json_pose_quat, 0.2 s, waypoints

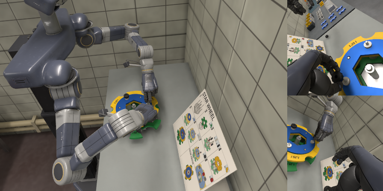R 375 -297 314, 9 18 -98, 46 86 21, 63, tips 15 8 124, 24 85 125, 6 86 125, -10 40 66, -22 39 59. L 395 -43 200, 0 0 -100, -5 100 0, 21, tips 15 -29 124, 23 -65 125, 5 -64 125, -10 -42 56, -22 -42 51. Base. Camera 396 -831 974, -2 72 -69, 100 -4 -7
{"right": {"position": [0.375, -0.297, 0.314], "rotation": [0.024, 0.240, 0.965, 0.101], "gripper": 0.063, "thumb": [0.015, 0.008, 0.124], "index": [0.024, 0.085, 0.125], "middle": [0.006, 0.086, 0.125], "ring": [-0.010, 0.040, 0.066], "little": [-0.022, 0.039, 0.059]}, "left": {"position": [0.395, -0.043, 0.200], "rotation": [0.002, -0.025, 1.000, 0.001], "gripper": 0.021, "thumb": [0.015, -0.029, 0.124], "index": [0.023, -0.065, 0.125], "middle": [0.005, -0.064, 0.125], "ring": [-0.010, -0.042, 0.056], "little": [-0.022, -0.042, 0.051]}, "base": [0.000, 0.000, 0.000]}

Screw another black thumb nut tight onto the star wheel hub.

{"right": {"position": [0.375, -0.298, 0.314], "index": [0.025, 0.086, 0.125], "middle": [0.006, 0.085, 0.125], "little": [-0.021, 0.039, 0.059]}, "left": {"position": [0.395, -0.044, 0.198], "gripper": 0.006, "thumb": [0.017, -0.050, 0.117], "index": [0.022, -0.053, 0.122], "middle": [0.005, -0.053, 0.121], "ring": [-0.011, -0.042, 0.056], "little": [-0.021, -0.041, 0.052]}}
